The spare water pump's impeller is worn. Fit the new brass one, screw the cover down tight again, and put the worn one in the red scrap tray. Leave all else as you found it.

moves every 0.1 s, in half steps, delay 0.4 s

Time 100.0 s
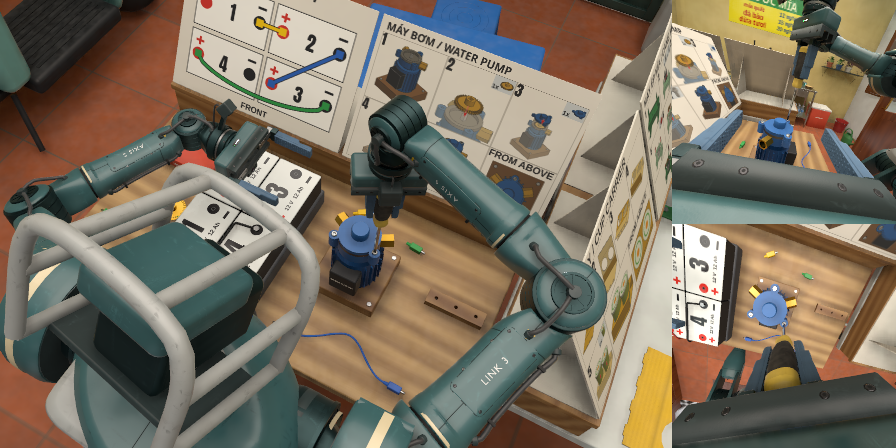C559 R527716388499600501600501502029e575674331 L491730415588500453453500412110e383732395

hold
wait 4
R500500500500506500500
R500500500500538500500
R500498500500572500500
R500498500500588500500
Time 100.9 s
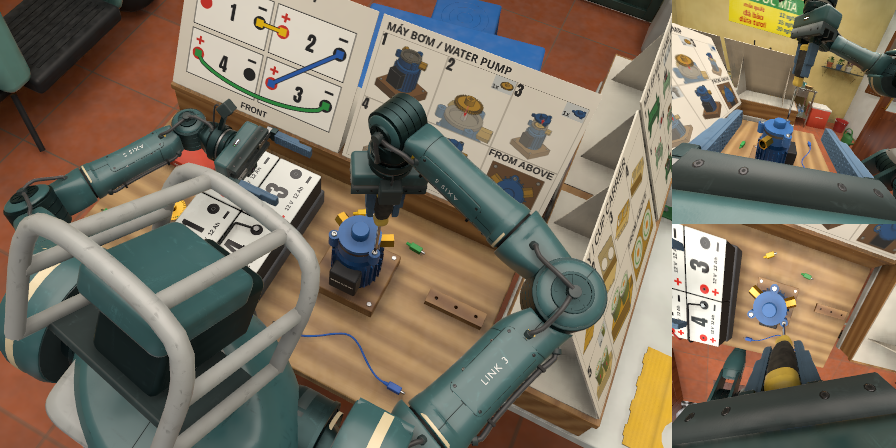C559 R527715387500600501600500501029e575674331 L491730415588500453453500412110e383732395

R500500500500592500500
R498502499500592500500e497484495
R502500501499592502500
R500498500500592500500
R501498498502594501500
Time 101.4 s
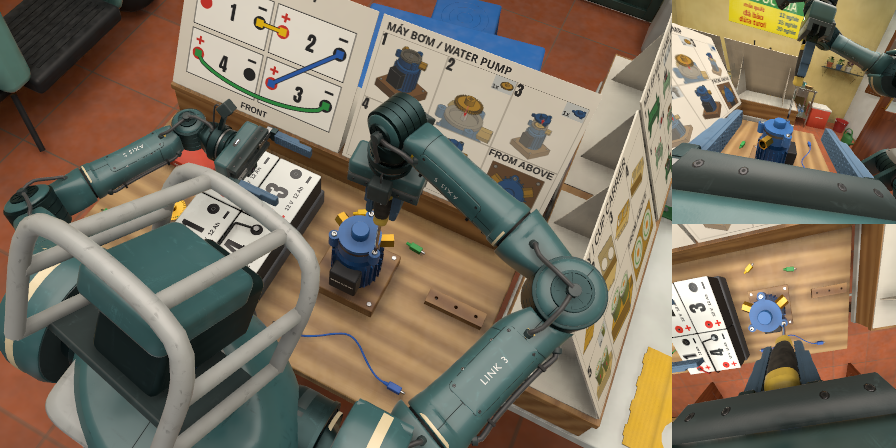C559 R527715388501600501587500451029e575672331 L491730415588500453453500412110e383732394

R499500498502594501500
R500500500500592500500e497482495
R500500500500592500500
R499498502500592500500
R502500499499592502500
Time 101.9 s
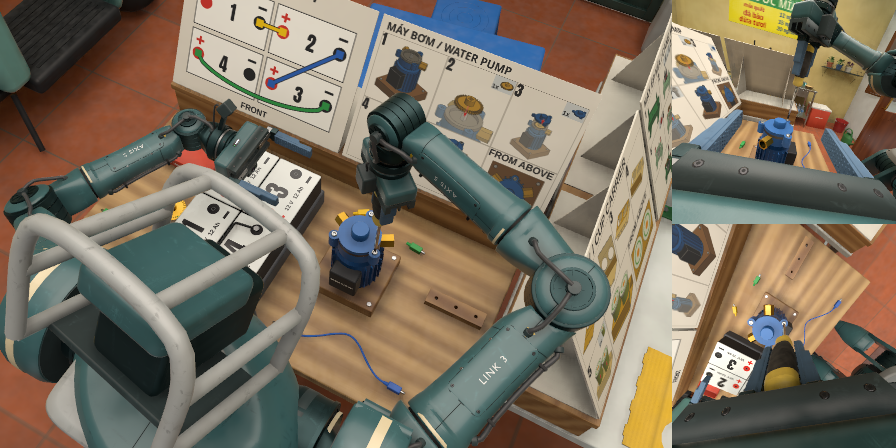C559 R527715387501600501520501402029e574669330 L491730415588500453453500412110e383732395

R500500500500592500500e494480492
R500500500500592500500
R499498502500592500500
R499498502500594500500
R500500500500594500500
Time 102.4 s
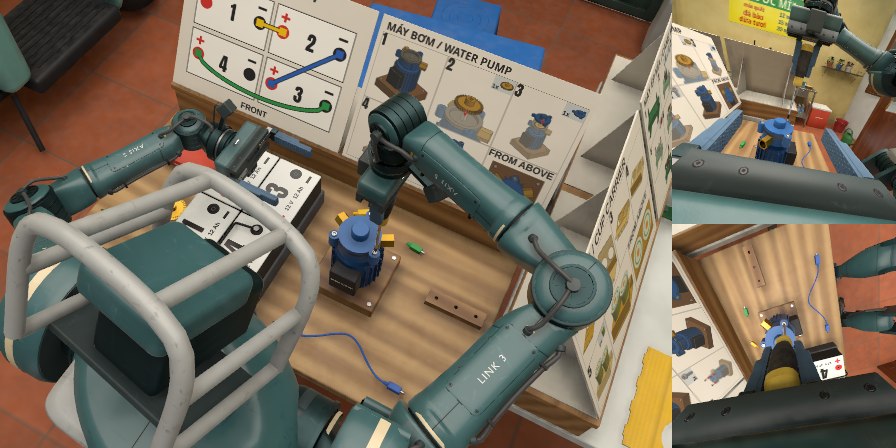C559 R527715387500600500433500426029e573664328 L491730415588500453453500412110e383732395

R500500500500592500500e494478492
R501500498500592500500
R500498500500592500500
R500500500500592500500
R500500500500592500500
